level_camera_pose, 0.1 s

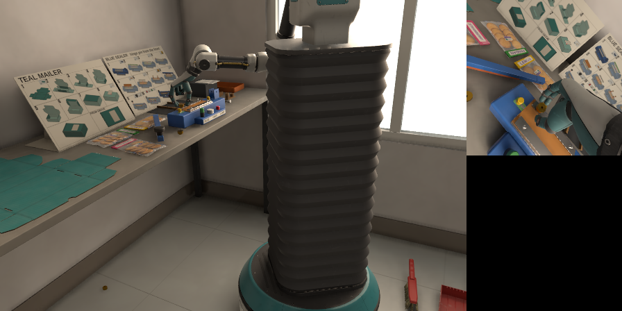R -238 412 1598, 0 100 1, -98 0 20, 30, tips 16 24 124, 23 69 126, 6 69 125, -10 40 66, -21 39 59. Base. Camera 1277, -2 38 92, 100 5 0
R441603650500600501402500520030t500500500i500500500m500500500r500500500l500500500 B500500500

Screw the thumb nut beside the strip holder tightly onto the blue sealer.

R440603650500600500403500476031
